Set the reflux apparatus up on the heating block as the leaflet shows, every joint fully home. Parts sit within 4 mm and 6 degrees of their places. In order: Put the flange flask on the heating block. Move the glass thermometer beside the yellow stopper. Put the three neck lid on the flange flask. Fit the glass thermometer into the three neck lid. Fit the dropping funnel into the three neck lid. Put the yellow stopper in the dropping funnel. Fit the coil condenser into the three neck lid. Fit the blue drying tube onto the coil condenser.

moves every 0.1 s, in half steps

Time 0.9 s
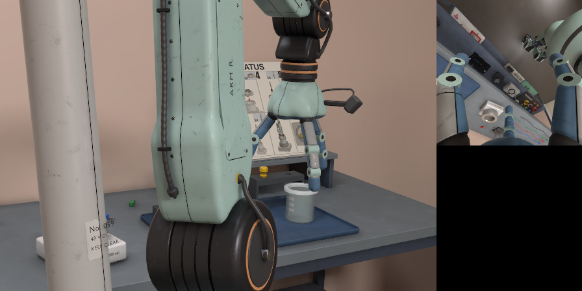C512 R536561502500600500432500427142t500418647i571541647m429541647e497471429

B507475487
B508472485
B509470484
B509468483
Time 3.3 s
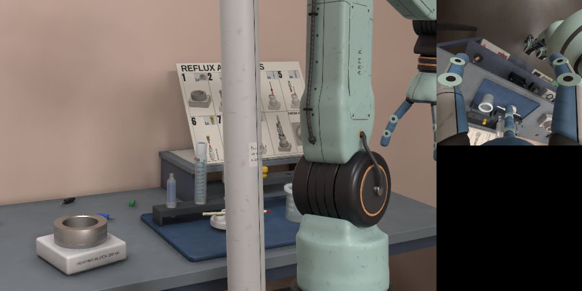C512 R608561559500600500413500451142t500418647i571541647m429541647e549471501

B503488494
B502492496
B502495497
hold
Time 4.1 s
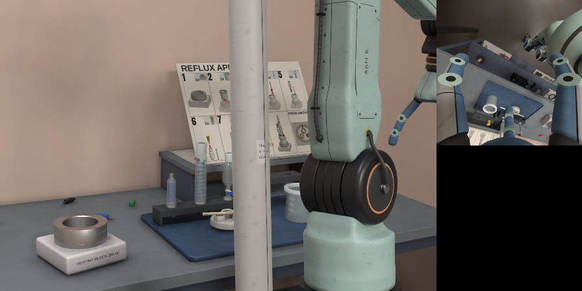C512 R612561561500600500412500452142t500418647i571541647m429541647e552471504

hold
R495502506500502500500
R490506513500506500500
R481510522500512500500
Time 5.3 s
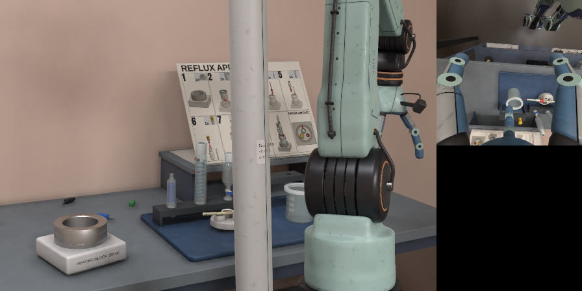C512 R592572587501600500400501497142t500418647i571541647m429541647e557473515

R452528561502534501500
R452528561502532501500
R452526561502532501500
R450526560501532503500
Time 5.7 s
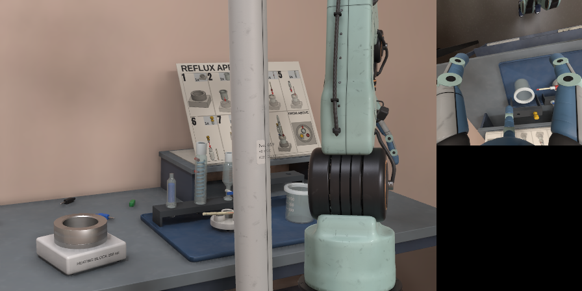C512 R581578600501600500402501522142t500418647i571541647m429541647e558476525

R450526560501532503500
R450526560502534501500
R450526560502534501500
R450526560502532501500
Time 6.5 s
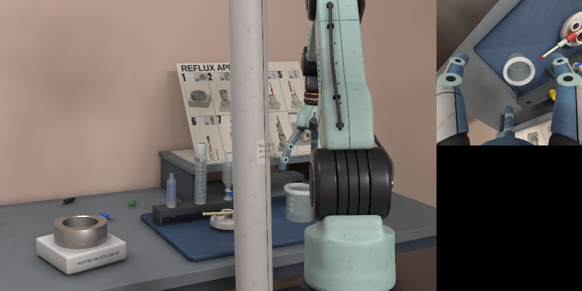C512 R560589626501600499424501565142t500418647i571541647m429541647e554488547

R471514539502520501500
R479512526502514501500
R486508516502508501500
R494502508502504501500
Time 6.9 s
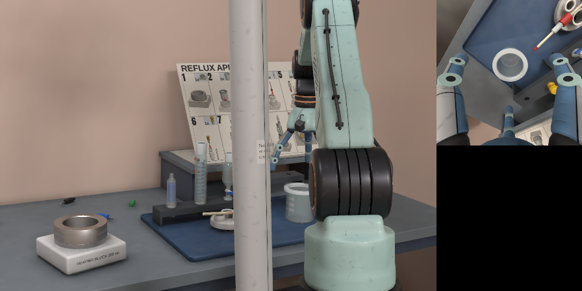C512 R556591632500600500431500572142t500418647i571541647m429541647e553492552

hold
hold
hold
R500502500t500512500i490494500m510494500
R500504500
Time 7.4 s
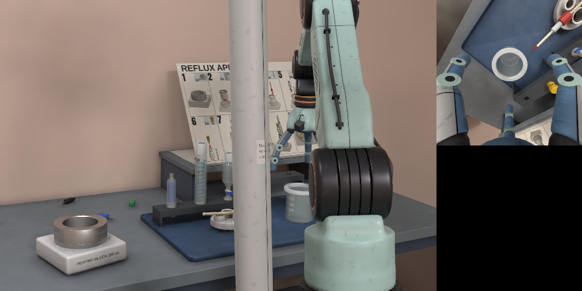C512 R556591632500600500431500572134t500425647i565537647m435537647e553492553

R498508499t500510499i491495499m509495499
R498512499t500507499i491495499m509495499
R500516500t500506500i491495500m509495500
R501518498t500506500i496498500m504498500
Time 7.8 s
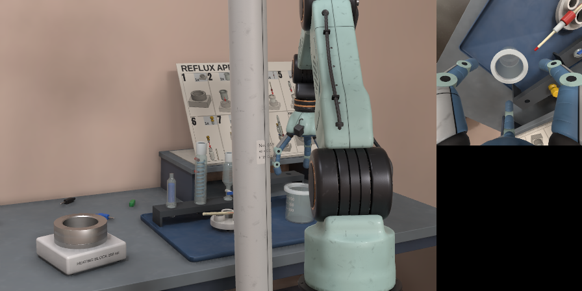C512 R556594632500600500431500572110t500435647i554531647m446531647e553493553

R499520497t500506500i497498500m503498500
R499522497t500501501i491495500m509495500
R498522499t500499500i499499500m501499500
R498520499t500501500i496498500m504498500
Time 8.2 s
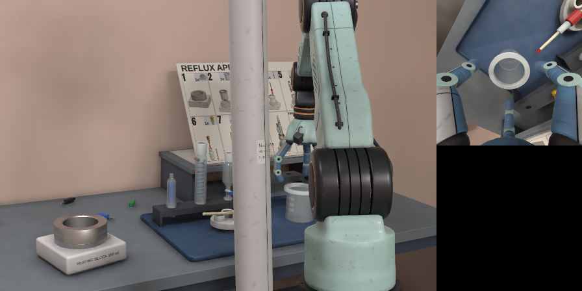C512 R555599631500600500431500572102t500437647i549528647m451528647e552494555

R498522499i503502500m497502500
R501522498
R501522498
R500520500
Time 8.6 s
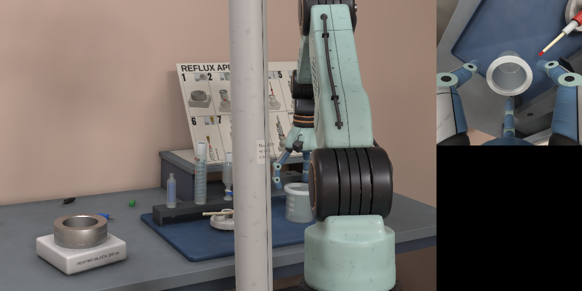C512 R555604631500600500431500572103t500439647i551530647m449530647e552495556

R498516499
R498512499
R500508500
R500504500
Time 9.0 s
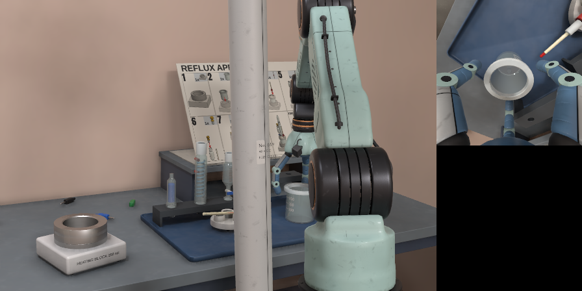C512 R555606631500600500431500572104t500439647i551530647m449530647e552496557

R500502500
hold
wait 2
R500496500t500507500i496498500m504498500
R499492502
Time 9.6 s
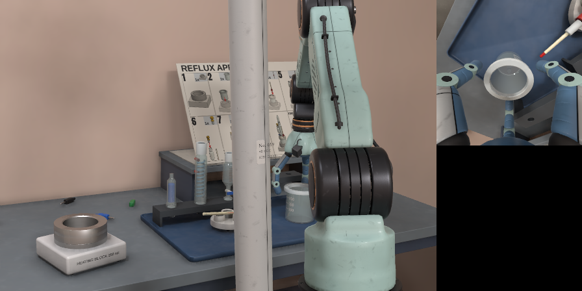C512 R555606631500600500431500572099t500443647i550529647m450529647e552496557

Rt500505500i496497500m504497500
Ri496497500m504497500
Ri496497500m504497500
Rt500496500i496498500m504498500
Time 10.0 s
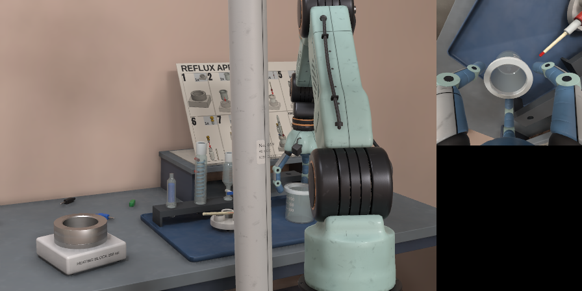C512 R555605631500600500431500572090t500446647i545526647m455526647e552496557

Ri496498500m504498500
Ri496498500m504498500
Ri496498500m504498500
Ri499500500m504498500
Rt500506500i495497500m505497500
Rt500513499i487493498m513493498
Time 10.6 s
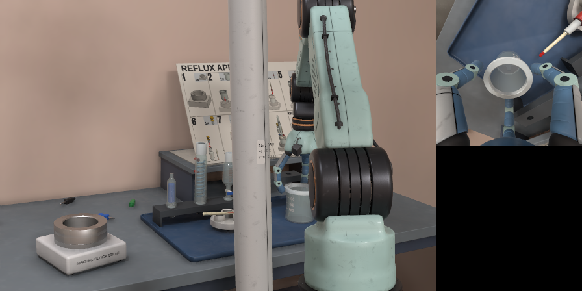C512 R555605631500600500431500572086t500443647i542524647m459524647e552496557

Rt500519498i479488495m520489495
Rt500517498i479488494m520489494
Rm520489495
Ri480488495
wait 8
R500494500
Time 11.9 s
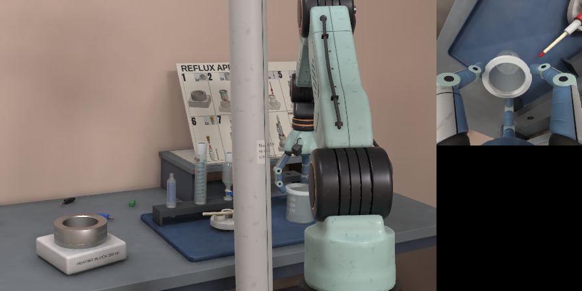C512 R555605631500600500431500572079t500448646i540523646m462522646e552496557

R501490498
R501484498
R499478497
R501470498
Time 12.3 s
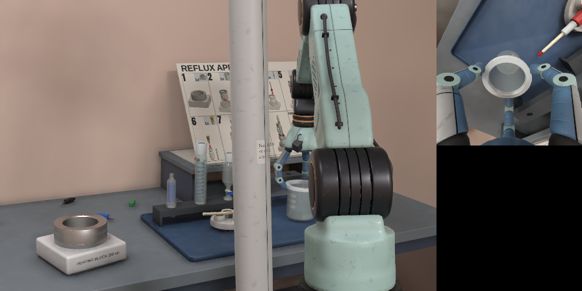C512 R555603631500600500431500572079t500448646i540523646m462522646e552495556

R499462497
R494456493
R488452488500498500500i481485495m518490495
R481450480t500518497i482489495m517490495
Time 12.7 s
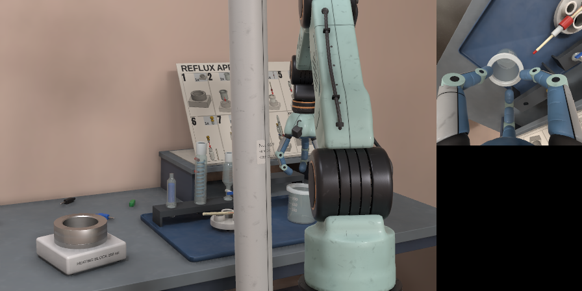C512 R554593629500600500430500572044t500462645i523513642m478513642e552491551

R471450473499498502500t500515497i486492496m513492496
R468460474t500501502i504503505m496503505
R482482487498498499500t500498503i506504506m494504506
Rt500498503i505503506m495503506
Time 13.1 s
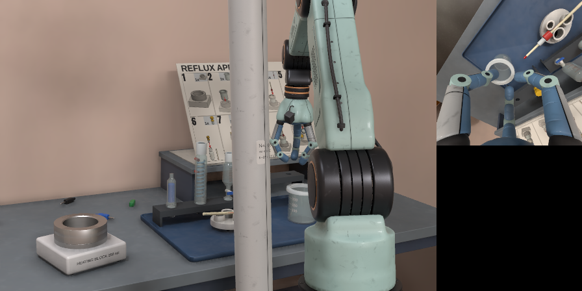C512 R548585624500600500429500571033t500470646i519510645m482511645e550487545

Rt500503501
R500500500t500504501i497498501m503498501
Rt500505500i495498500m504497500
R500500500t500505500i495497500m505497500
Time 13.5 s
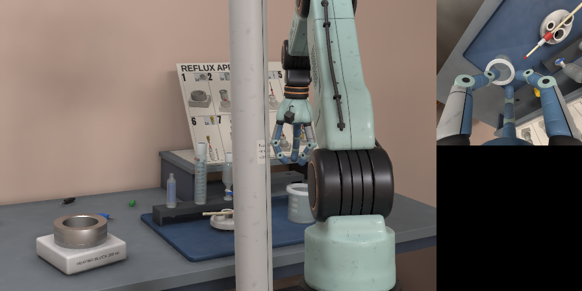C512 R548585624500600500429500571028t500474647i517510647m483510647e550487545

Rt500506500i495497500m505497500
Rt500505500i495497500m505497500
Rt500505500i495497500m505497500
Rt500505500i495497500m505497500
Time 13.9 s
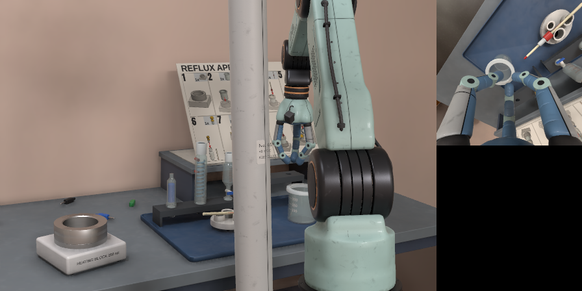C512 R548585625500600500429500571014t500481647i511506647m488507647e550487545

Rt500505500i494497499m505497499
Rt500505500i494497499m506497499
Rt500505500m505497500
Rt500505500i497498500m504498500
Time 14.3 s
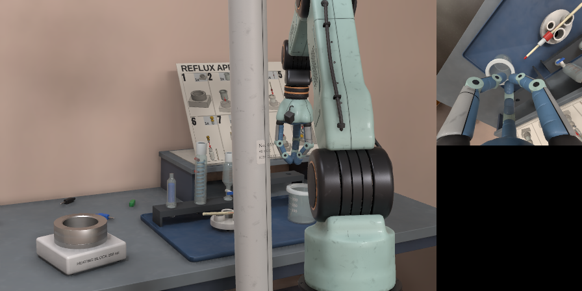C512 R548585625500600500429500571004t500486647i507504647m493504647e550487545

Rt500497500i507505499m493505499
Rt500483500i517511499m482511499
R502502501t500472500i523514499m477514499
R504506502t500469500i533519500m470517500
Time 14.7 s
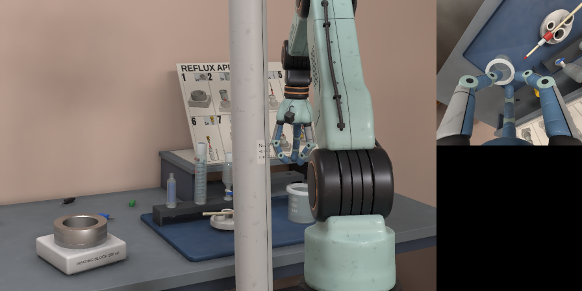C512 R548585625500600500429500571033t500473647i520512646m480512647e550487545

R504508502t500467500i533519500m467519500
R505508504
R505510504t500487499
R506512505
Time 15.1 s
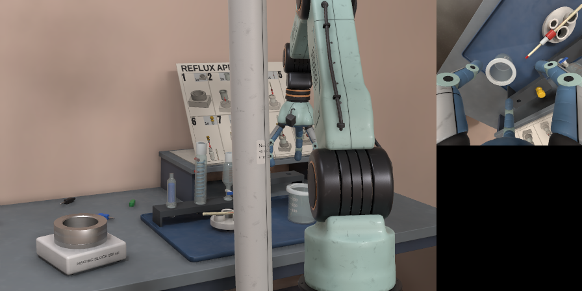C512 R549587625500600499429500571102t500441647i551530647m449530647e550488547

R506512505
R506512505
R506512505500502500500
R506512505
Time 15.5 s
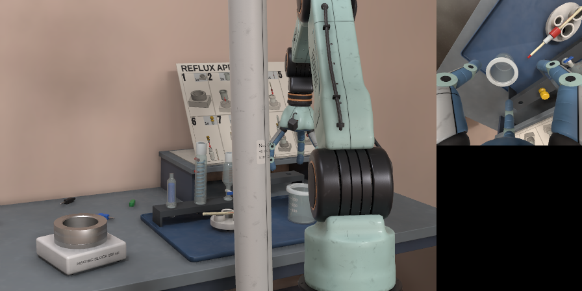C512 R551590626500600499430500571106t500439646i552530646m447530647e551489549

R506512505
R506512505
R506512505
R506512505
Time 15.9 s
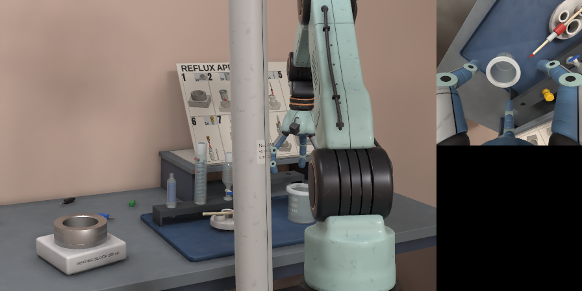C512 R552592628500600499430500571106t500439646i553530646m447530647e551490550

R508512506
R509512504
R507512503502502501500
R506512505
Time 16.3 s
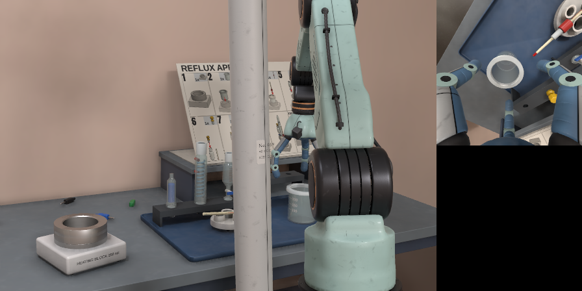C512 R554595629500600500430500572106t500439646i553530646m447530647e552492552

R506512505
R506512505
R506512505
R505510504
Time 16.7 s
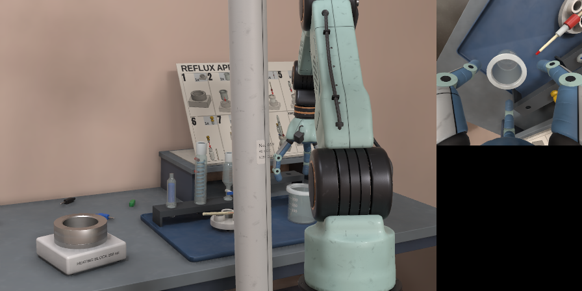C512 R555598630499600500430500572106t500439646i553530646m447530647e553493554

R504506502
R502504501
R502504501
hold
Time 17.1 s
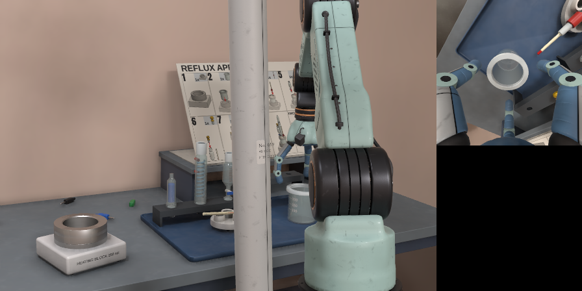C512 R556599630500600500430500572106t500439646i553530646m447530647e553494554

hold
hold
R500502500
R500504500
R500508500
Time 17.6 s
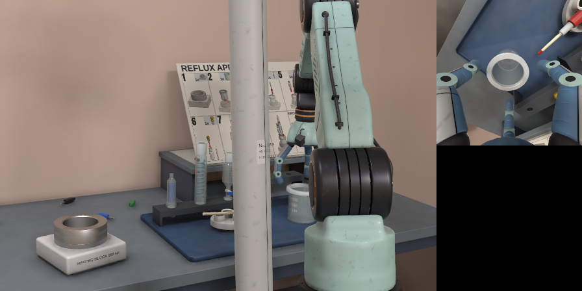C512 R556600630500600500431500572106t500439646i553530646m447530647e553494555

R500510500
R500516500
R500520500
R500522500
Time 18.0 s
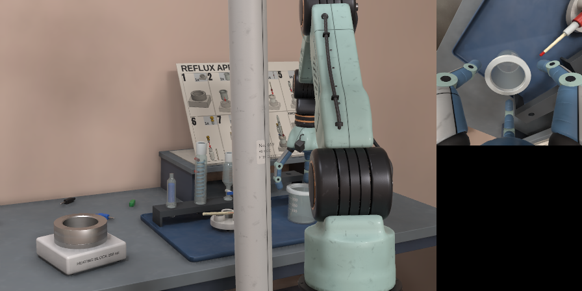C512 R556603630500600500431500572106t500439646i553530646m447530647e553495556

R499522502501502498500
R498522499
R498520499
R500518500
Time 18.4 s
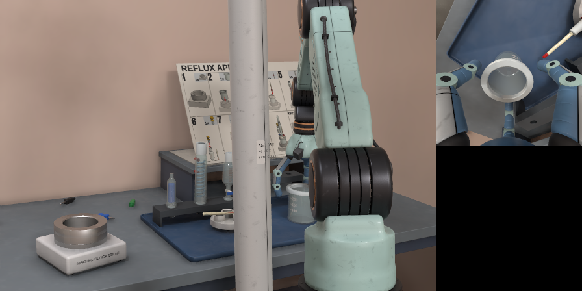C512 R556608630500600500431500573106t500439646i553530646m447530647e553497558

R500514500
R500508500
R500504500
hold
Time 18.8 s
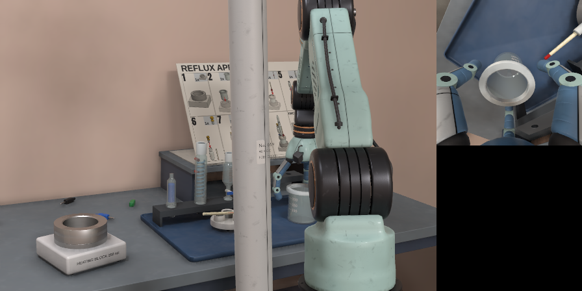C512 R556610630500600500431500573106t500439646i553530646m447530647e553497559

R500502500
hold
hold
Rt500509500i495497500m504498500
hold
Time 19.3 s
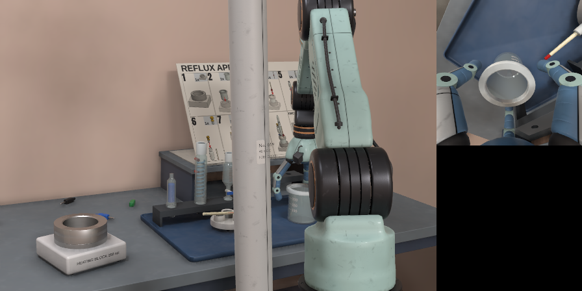C512 R556610630500600500431500573105t500440646i552530646m447530647e553498559

Rt500506500m504498500
Rt500501500i495497500m504498500
Rt500499500i495497500m504497500
Ri495497500m504497500
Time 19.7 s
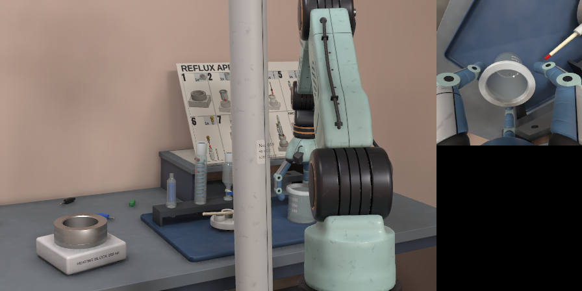C512 R556610630500600500431500573091t500447647i545526646m453527647e553498559

Rt500501500i495497500m504497500
Rt500503500i496497500m504498500
Rt500504500i496497500m504498500
Rt500505500i496498500m504498500
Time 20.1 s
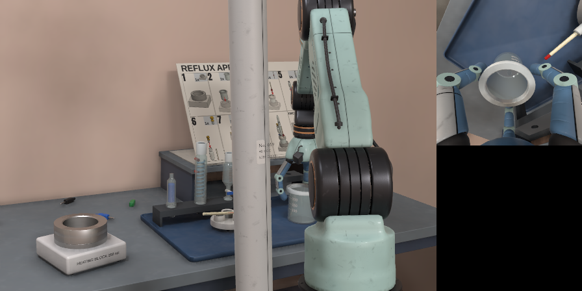C512 R556610630500600500431500573082t500449647i540523646m457524647e553498559

Rt500505500i496498500m504498500
Rt500499500i496498500m504498500
Rt500498500i496498500m504498500
Ri496498500m504498500
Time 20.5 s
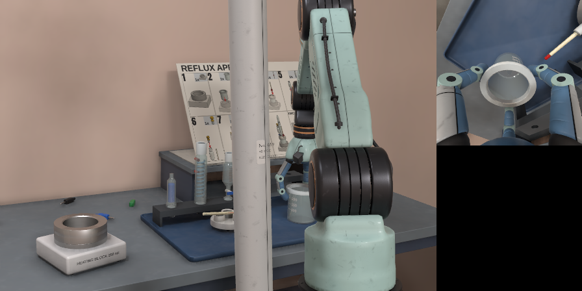C512 R556610630500600500431500573074t500451647i536521647m462522647e553498559

Ri499500500m504497500
Ri501500500m504497500
Rt500503500i497498499m503498499
Rt500510499i488493497m511494497
Rt500517497i480489494m519490494
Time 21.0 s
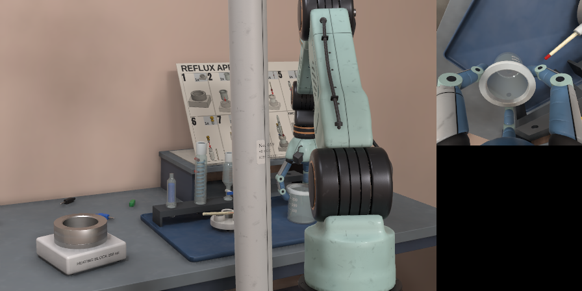C512 R556610630500600500431500573068t500453646i534520646m465520646e553498559

Rt500517497i478488493m521488493
R500500500498500499500i478487493m521488493
Rt500513498
hold
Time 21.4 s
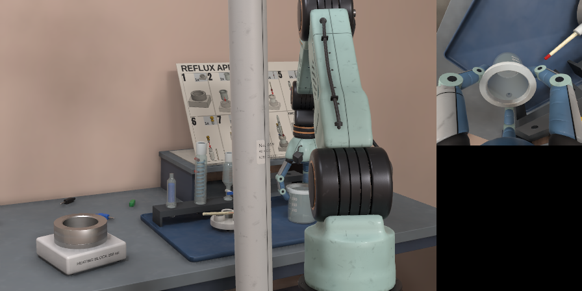C512 R556610630500600500431501573066t500456646i533520646m466520646e553498559

Rm522488493
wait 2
R500496500
R500492500
R500488500
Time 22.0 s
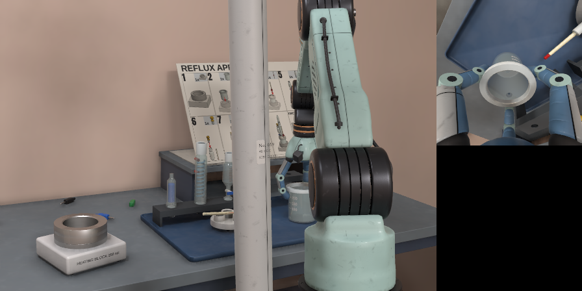C512 R556609630501600500431501573066t500456646i534520646m466520646e553498559

R500484500i477488492m521489493
R501478498
R502470496
R500466496
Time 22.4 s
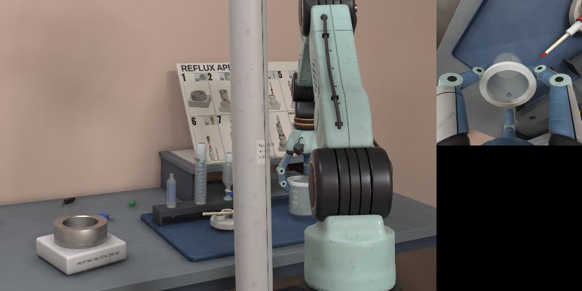C512 R556604630501600500431501573066t500456646i534520646m466520646e553496556

R497464496
R493460492500498500500
R486458487
R477454478500498500500
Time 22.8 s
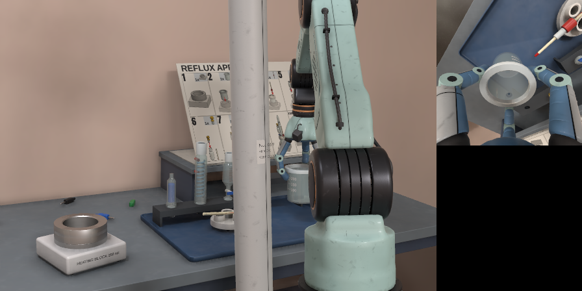C512 R554595628501600500430501572066t500456646i534520646m466520646e552492552

R469452472500498500500i477488492m522490493
R459456465499496502500
R450462461499496502500
R442470460500496500500
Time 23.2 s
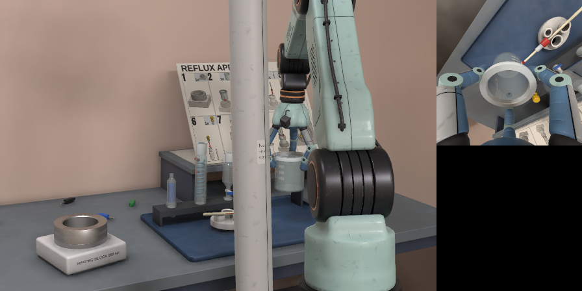C512 R544586620500600500429500570066t500456646i534520646m466520646e549485543

R434476458500496500500
R428484460499496502500
R424490460499496502500
R423496457498496499500i476489492m522490493
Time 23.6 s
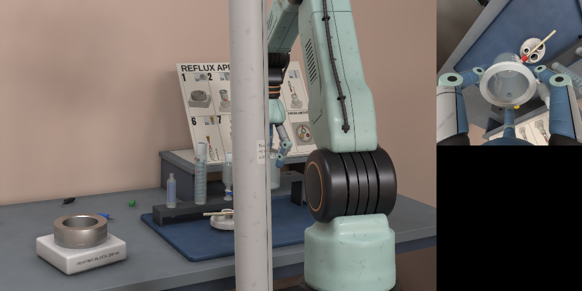C512 R528583611500600501426500568066t500456646i534520646m466520646e544481535

R423498457498496499500
R423500457499496502500
R422498459499496502500
R424498460499496502500
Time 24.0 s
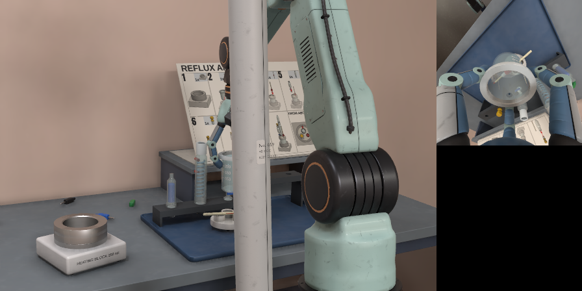C512 R511583602501600500424500566066t500456646i533521646m466520646e540480531

R424498460499496502500
R422498459
R422496459499496502500
R422496459
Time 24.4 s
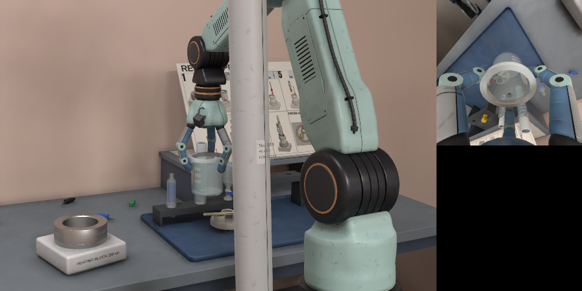C512 R494583593500600500423500563066t500456646i533521646m466520646e536480528

R423498457500496500500
R425500458500496500500t500512499i476489492m523491493
R423500457499496502500
R422498459
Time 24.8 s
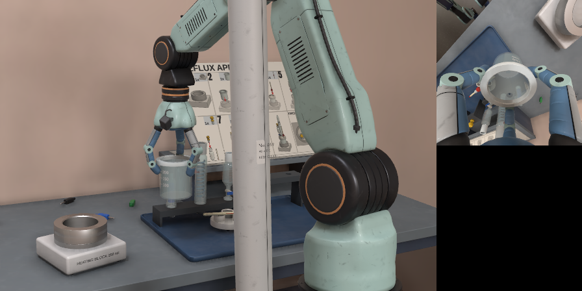C512 R477583584500600500421500561066t500457646i533521646m466521646e530481526

R422498459499496502500
R423500457
R422500459500496500500t500511498i477489492
R424500460
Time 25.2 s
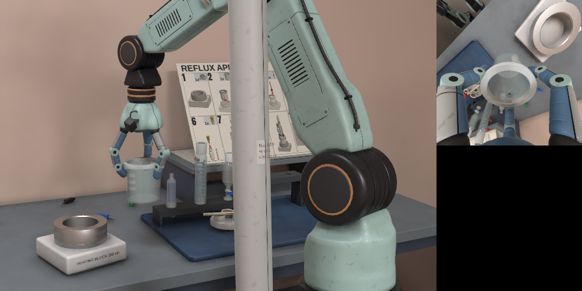C512 R460583575501600500419500559066t500457646i533521646m466521646e523483526

R426502459499496502500
R431504463
R434504467499498502500
R437508469499498502500
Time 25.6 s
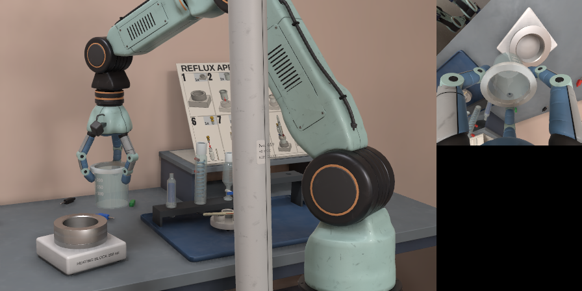C512 R444584567500600500418500558066t500457646i533521646m466521646e514487525

R445510472499496502500
R453510478
R460508481i476490492m523491493
R469508486
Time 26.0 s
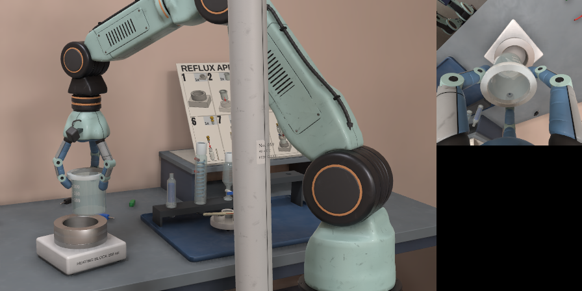C512 R434586562500600500418500557066t500457646i533522646m466521646e507491525

R478506490500498500500
R485504493
R492500494
R497498496
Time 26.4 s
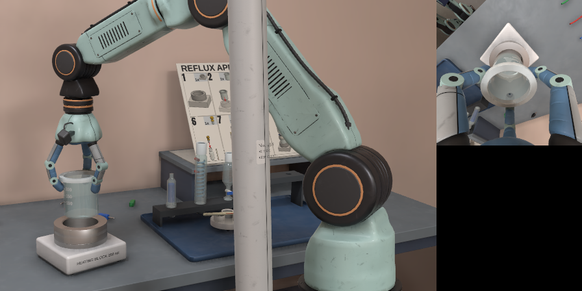C512 R432587560500600500417500556066t500457646i533522646m466521646e504493525

R498498499
hold
R500500500
hold
R500500500
R500502500502500501500
R500506500501500503500
